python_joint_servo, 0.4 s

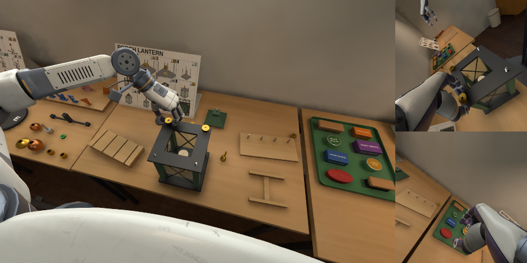R joints 86 101 -77 131 76 -65 35, 416 -407 1106, 0 0 -100, 100 -2 0, 22, tips 15 21 124, 15 73 125, 6 43 74, -10 40 66, -21 40 59. L joints 73 62 -81 107 110 -63 -55, 462 205 985, 0 1 -100, 3 100 1, 29, tips 16 -25 124, 23 -69 125, 7 -69 125, -10 -40 60, -22 -40 54. Torso joints 754. Base. Head 14 55. Camera 120 17 1454, 56 14 -82, 24 -97 0
right.servo_j([1.502, 1.758, -1.339, 2.278, 1.333, -1.138, 0.609])
right.gripper.move(0.022)
right.move_thumb(0.015, 0.021, 0.124)
right.move_index(0.015, 0.073, 0.125)
right.move_middle(0.006, 0.043, 0.074)
right.move_ring(-0.010, 0.040, 0.066)
right.move_little(-0.021, 0.040, 0.059)
left.servo_j([1.275, 1.086, -1.422, 1.867, 1.922, -1.098, -0.967])
left.gripper.move(0.029)
left.move_thumb(0.016, -0.025, 0.124)
left.move_index(0.023, -0.069, 0.125)
left.move_middle(0.007, -0.069, 0.125)
left.move_ring(-0.010, -0.040, 0.060)
left.move_little(-0.022, -0.040, 0.054)
torso.move(0.754)
base.move(0.000, 0.000, 0.000)
head.move(0.240, 0.961)

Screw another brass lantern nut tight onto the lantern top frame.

right.servo_j([1.502, 1.758, -1.339, 2.277, 1.333, -1.139, 0.608])
right.move_middle(0.006, 0.044, 0.074)
right.move_ring(-0.010, 0.040, 0.065)
right.move_little(-0.021, 0.040, 0.060)
left.servo_j([1.267, 1.216, -1.469, 2.139, 1.357, -0.831, 0.045])
left.gripper.move(0.030)
left.move_thumb(0.016, -0.024, 0.124)
left.move_index(0.023, -0.070, 0.125)
left.move_ring(-0.010, -0.040, 0.063)
left.move_little(-0.021, -0.039, 0.059)
